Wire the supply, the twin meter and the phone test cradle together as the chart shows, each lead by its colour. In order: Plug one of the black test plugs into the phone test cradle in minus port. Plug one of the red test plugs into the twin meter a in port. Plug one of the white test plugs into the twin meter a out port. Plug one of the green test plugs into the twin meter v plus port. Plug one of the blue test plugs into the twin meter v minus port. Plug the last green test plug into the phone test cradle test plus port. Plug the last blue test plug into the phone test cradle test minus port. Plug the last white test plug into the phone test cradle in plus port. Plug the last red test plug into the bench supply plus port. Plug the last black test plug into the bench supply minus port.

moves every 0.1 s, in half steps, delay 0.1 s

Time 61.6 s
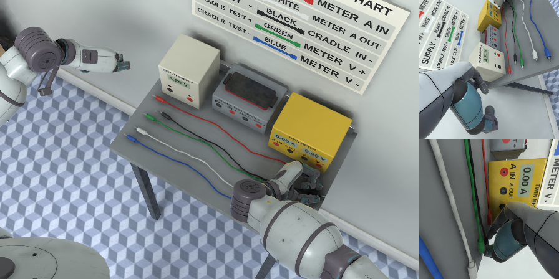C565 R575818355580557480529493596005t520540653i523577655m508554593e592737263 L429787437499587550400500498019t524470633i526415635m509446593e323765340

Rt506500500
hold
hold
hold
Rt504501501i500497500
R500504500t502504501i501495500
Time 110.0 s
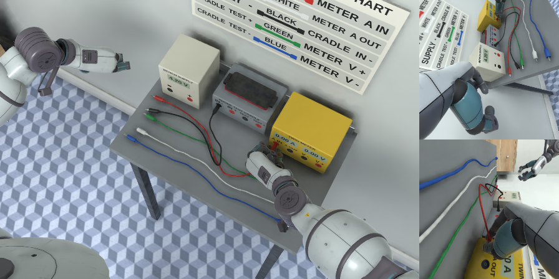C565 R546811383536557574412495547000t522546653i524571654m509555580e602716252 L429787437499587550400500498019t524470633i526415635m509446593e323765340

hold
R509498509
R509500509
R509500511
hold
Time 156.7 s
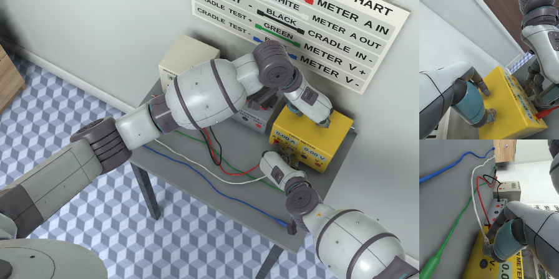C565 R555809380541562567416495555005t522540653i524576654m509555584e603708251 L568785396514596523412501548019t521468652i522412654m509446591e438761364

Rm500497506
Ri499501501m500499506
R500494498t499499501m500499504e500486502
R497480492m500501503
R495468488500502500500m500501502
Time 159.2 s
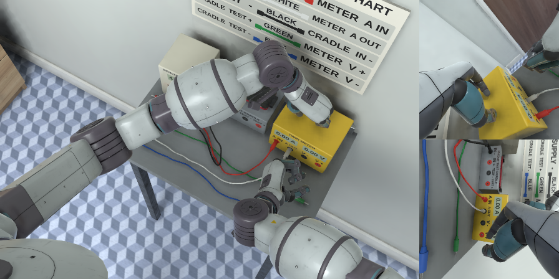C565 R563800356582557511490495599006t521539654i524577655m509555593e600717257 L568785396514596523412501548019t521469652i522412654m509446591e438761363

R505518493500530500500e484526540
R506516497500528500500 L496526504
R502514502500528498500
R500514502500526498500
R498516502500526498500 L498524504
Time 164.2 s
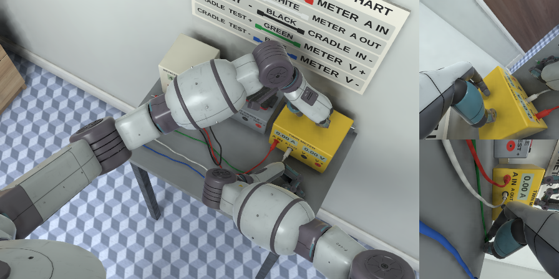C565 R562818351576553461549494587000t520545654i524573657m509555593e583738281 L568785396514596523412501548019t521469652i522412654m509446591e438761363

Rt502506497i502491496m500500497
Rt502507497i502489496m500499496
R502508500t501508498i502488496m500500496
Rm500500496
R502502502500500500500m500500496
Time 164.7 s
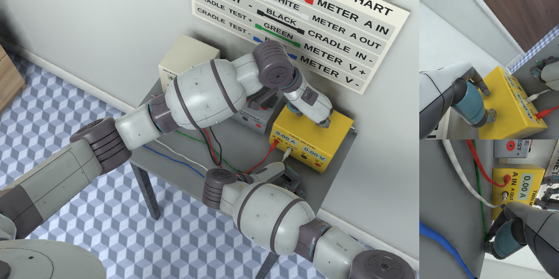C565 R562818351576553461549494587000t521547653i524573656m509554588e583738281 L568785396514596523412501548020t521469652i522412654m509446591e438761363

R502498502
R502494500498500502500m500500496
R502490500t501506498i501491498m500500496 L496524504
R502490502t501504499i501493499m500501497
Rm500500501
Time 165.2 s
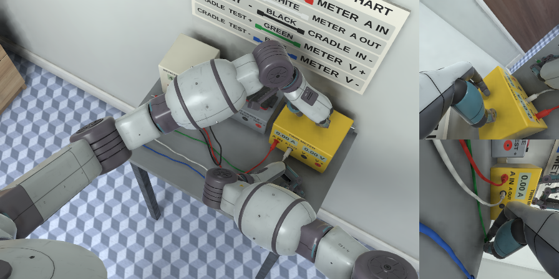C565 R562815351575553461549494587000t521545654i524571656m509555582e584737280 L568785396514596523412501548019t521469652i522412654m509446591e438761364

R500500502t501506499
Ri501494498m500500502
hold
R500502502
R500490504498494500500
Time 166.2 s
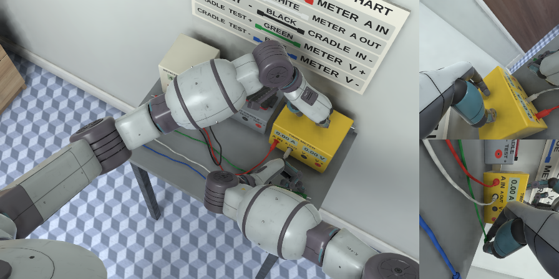C565 R562810352580553471537495593000t521545654i524571656m509555584e588732277 L568785396514596523412501548019t521469652i522412654m509446591e438761364

R504498504500482502500
R505498506500480500500
R506500503498480500500
R507498505500480500500
R506498503500478500500
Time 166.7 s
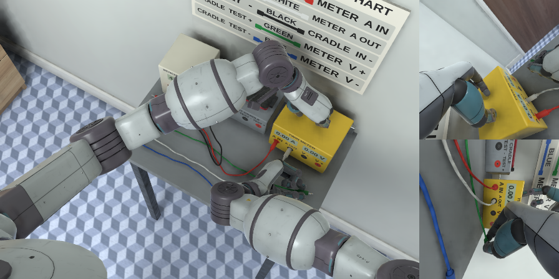C565 R563809354584553486519495598000t521545654i524571656m509555584e592726273 L568785396514596523412501548020t521469652i522412654m509446591e438761364

R506502501500478502500
R508500501500476502500e519472470
R510500503500476500500
R510500503500474500500t502507498i501492498
R510502501498474502500t502508497m500500499
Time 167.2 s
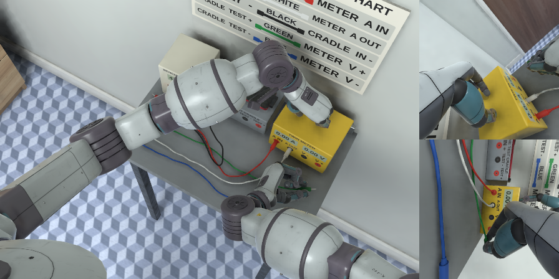C565 R564808355585552505497495600000t521545654i524571656m509555584e597720265 L568785396514596523412501548020t521469652i522412654m509446591e438761363

R512500503500472502500t502509497i501491497m500500498
R510500503500472502500i502490497m500500497e518472460
R510502503500472502500m500501497
R511502507500472502500m500501497e517488446
R511504505500472500500e514500436
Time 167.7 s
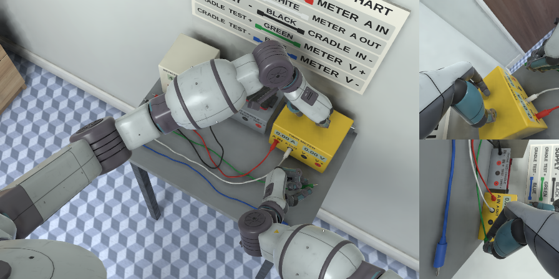C565 R566808356581553526472495596000t521546653i525571656m509556580e602714253 L568785396514596523412501548020t521469652i522412654m509446591e438761364

R513502505500472500500
R513502505500472502500 L498524504
R511506507500472502500
R509506507500474502500
R509506507500474500500
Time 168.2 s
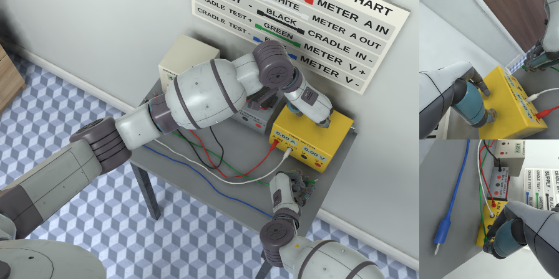C565 R568808358572553545450495586000t521546653i525571656m509556579e604712241 L568785396514596523412501548020t521469652i522412654m509446591e438761363

R509506507498476500500
R509506509498476502500e504498463
R509504509500478502500
R511506505500478502500e502506464
R509504507500480502500t502507498i501492497
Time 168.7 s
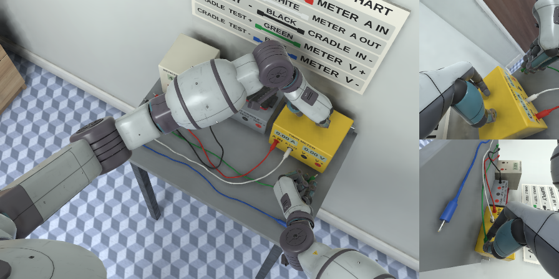C565 R569808360561553559433495574000t521546653i525571656m509556579e606711233 L568785396514596523412501548020t521469652i522412654m509446591e438761364

R509506507500480500500t502508498i501491497
R507504509500480500500t501507498
R507506505500482502500i501492498m500500501
R507506505500484502500
R507506505500484500500t501506498i501494498m500499502
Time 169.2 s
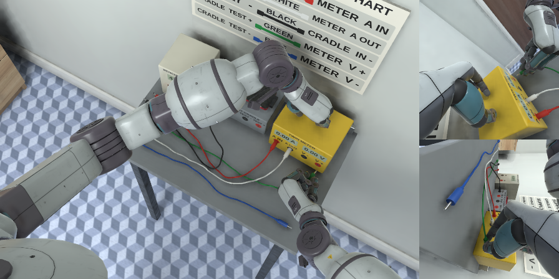C565 R570809361550553569421495562000t522546653i524571656m509556580e606712227 L568785396514596523412501548020t521469652i522412654m509446591e438761364

R507506509500484500500m500499503
R507506507498486500500t501505499m500499504
R505506506498492500500
R502502504
hold
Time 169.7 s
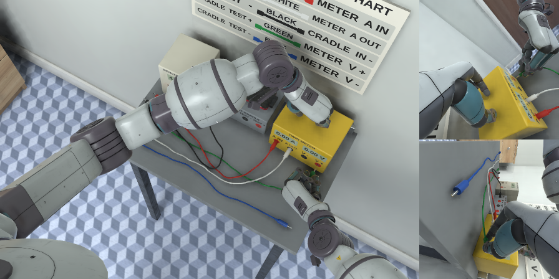C565 R570810363544553573416495554000t522545654i524571656m509555584e605714225 L568785396514596523412501548020t521469652i522412654m509446591e438761364

hold
hold
hold
hold
hold
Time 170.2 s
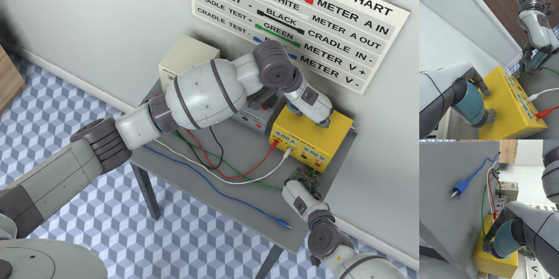C565 R570810363544553573416495554000t522545654i524571656m509555584e605714225 L568785396514596523412501548020t521469652i522412654m509446591e438761364

hold
hold
hold
hold
hold
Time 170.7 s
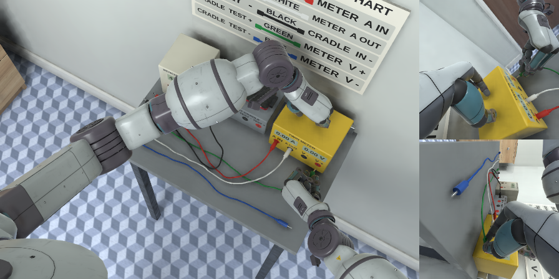C565 R570810363544553573416495554000t522548653i525568655m509555584e605714225 L568785396514596523412501548020t521469652i522412654m509446591e438761364

Rt499502499i500497499m500500501
Rt499502499i500497499
Rt499503499i500496499m500500499
Ri501496499
Rt500500501i500501501m500500508
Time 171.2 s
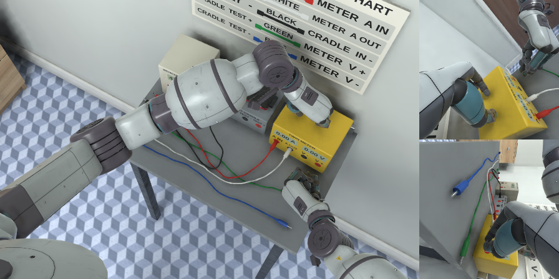C565 R570810363544553573416495554000t522549653i525566654m509555584e605714225 L568785396514596523412501548020t521469652i522412654m509446591e438761364

Rt500503501i500499501
hold
R500500500500506502500t500502500i500499500
R500498498500514502500
R498496496500518500500t500497499i500503499
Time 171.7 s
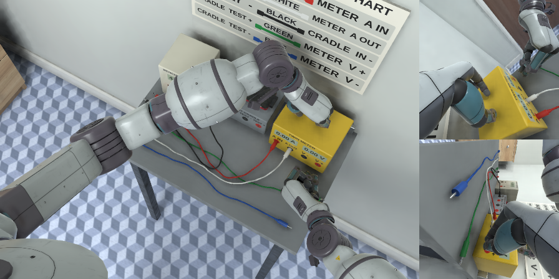C565 R570809362546553571419494558000t521549654i525566656m509554593e605713226 L568785396514596523412501548020t521469652i522412654m509446591e438761364

R500498496500518500500t500503499i500501500e502484518
R500498496500520500500t500500499i500502499
R500498496500522500500t500499500
R497500494500524500500t500495500i499504500
R499498494500524500500t500492500i499508500 L496526504
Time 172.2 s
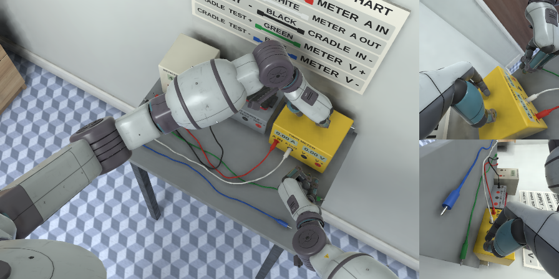C565 R570808360559553561431494572000t521547653i525569655m509555593e606711230 L568785396514596523412501548020t521469652i522412654m509446591e438761363

R499500494500526500500t500492500i499508500
R500502496500528498500
R500504498500530500500e496510539 L498524504
R500504498500532500500
R500504498500532500500
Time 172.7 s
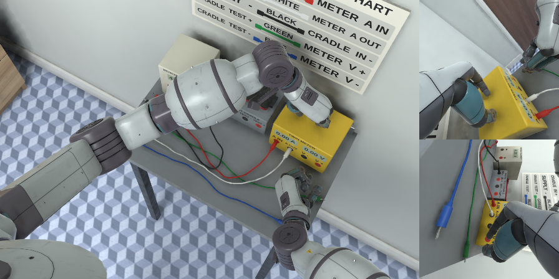C565 R571807357573553544452494587006t521539653i524577655m509555593e605714238 L568785396514596523412501548020t521469652i522412654m509446591e438761363

R499508494498532500500
R500508496498532498500
R502508498500532498500
R502508498500530500500e488524545
R502510498500530500500
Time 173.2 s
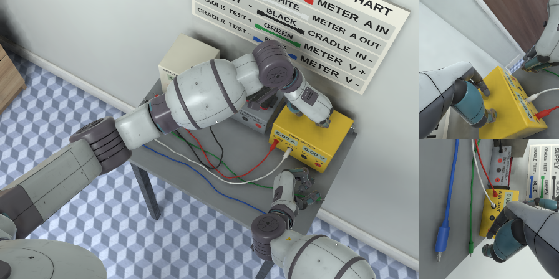C565 R571809355582554521479494597006t521539653i524577655m509555593e602720247 L568785396514596523412501548020t521469652i522412654m509446591e438761364

R502510500500528498500
R502510502500526498500
R502512502500524500500
R502512502500524500500e483518534
R502512502500522500500
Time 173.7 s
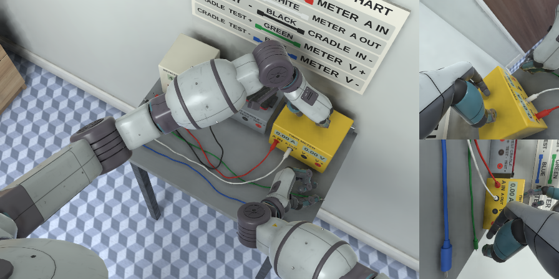C565 R572811353584554501502494600006t521539653i524577655m509555593e598726256 L568785396514596523412501548020t521469652i522412654m509446591e438761364

R502512502500520500500
R502516500498518500500
R504512502498516500500 L498526504
R504508502500512500500
hold
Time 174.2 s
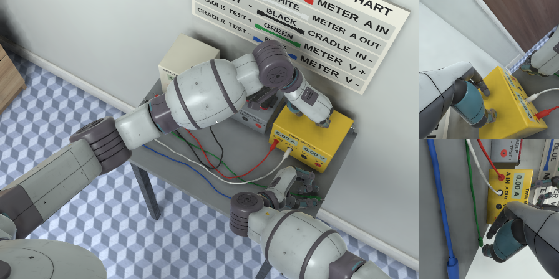C565 R572814352584554488517494598006t521539653i524577655m509555593e595731261 L568785396514596523412501548020t521469652i522412654m509446591e438761363

L498524504
R502504502
Rt500501500i500499500
R500506502498498498500t500503499i500498499
R500508502497498494500t500501500i500499500
R500510502497500494500t500502500i500499500
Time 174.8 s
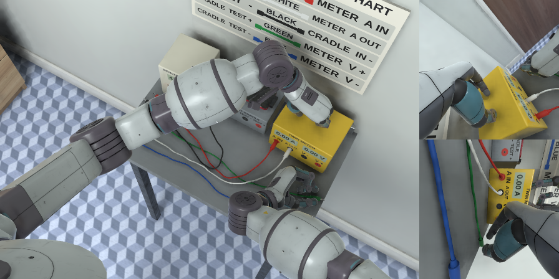C565 R572814352585552488517495598004t521541653i524576654m509555593e594731262 L568785396514596523412501548020t521469652i522412654m509446591e438761363

R500512502497500494500t501505499i501496499m500500497
R500512502t500499500i500500501m500500501
R500512502i500501501m500500501
R502510502
R502512502
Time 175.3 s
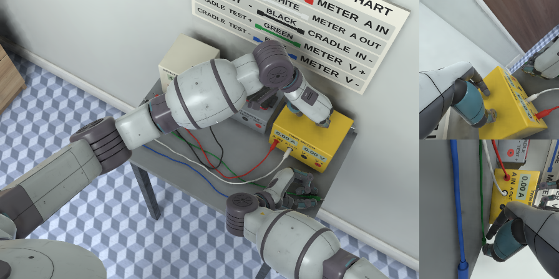C565 R572817352586549488517495598004t521541653i524575655m509555593e593733263 L568785396514596523412501548020t521469652i522412654m509446591e438761363

R502512502e499498506
R502510502
R502508504
R502512500
R502514500i500501500
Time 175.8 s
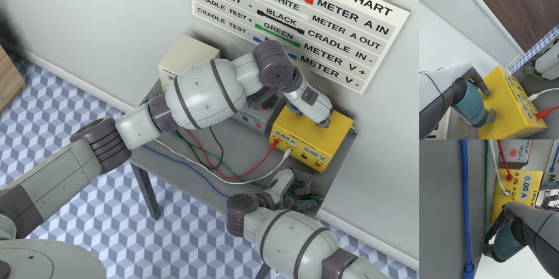C565 R572818352586549488517495598004t521540653i524575655m509555593e593733264 L568785396514596523412501548020t521469652i522412654m509446591e438761363

R502502502
R502502502
hold
hold
hold
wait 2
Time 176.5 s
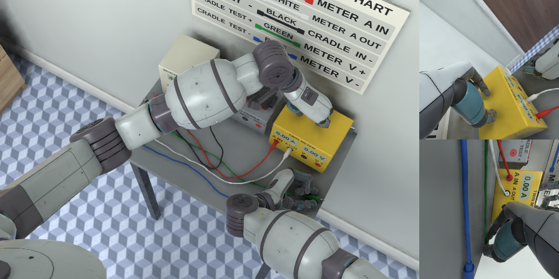C565 R572818352586549488517495598005t521540653i524576655m509555593e593733264 L568785396514596523412501548020t521469652i522412654m509446591e438761363

R502506502
R502508502
hold
R502510502i500498500 L498526504
Rt501504500i501495500
Ri501494500
Rt501505500i501493499
Rt500504500i501492499
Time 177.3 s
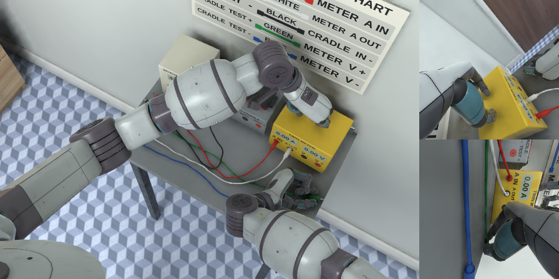C565 R572818352586549488517494598000t521543653i524574656m509555593e593733264 L568785396514596523412501548020t520469652i522412654m509446591e438761363

Rt500504500i501491499
Rt501501500i501495499
Rt501504498i501492497m500500498
Rt502507497i502490496m500499496
Rt501506498
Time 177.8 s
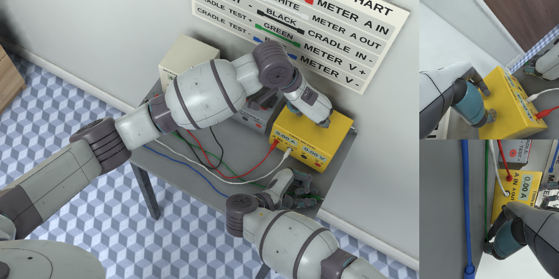C565 R572818352586549488517494598000t521546652i524573656m509554591e593734264 L568785396514596523412501548020t520469652i522412654m509446591e438761363

Rt501506499i502488497m500500496 L498524504
R502504502500500500500m500500496
R502502502m500500496
R502502500496500502500m500500496
R502498500
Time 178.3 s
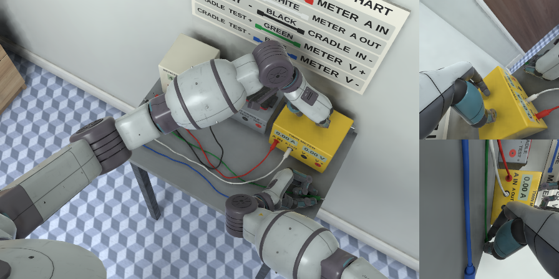C565 R572818352586549488517495598000t521545653i524571656m509554584e593733264 L568785396514596523412501548020t520469652i522412654m509446591e438761363

R502494500t501505499i501493498m500500496
R502494502t501504499i501495498m500501498
Rm500501501
hold
Rm500500503
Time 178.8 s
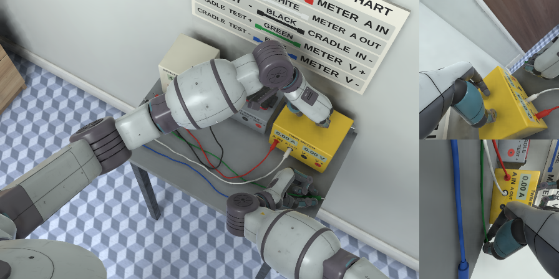C565 R572816352586549488517495598000t521544654i524571655m509555583e593733263 L568785396514596523412501548020t521469652i522412654m509446591e438761363

Rt501506498
Rt501507498i501493498m500499500
Rm500500498
hold
Rm500501498
L498526504
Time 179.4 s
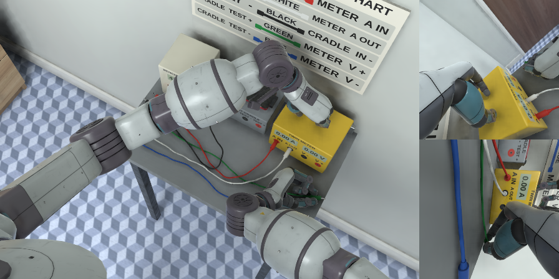C565 R572816352586549488517495598000t521544653i524571655m509556582e593733264 L568785396514596523412501548020t521469652i522412654m509446591e438761363

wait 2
R500492504500492500500
R501482506500486502500
R500478504500482502500t501508498i501492498m500500499
R500480504502482502500t501507498i501493498
R498486504500480500500i501492498e516472478
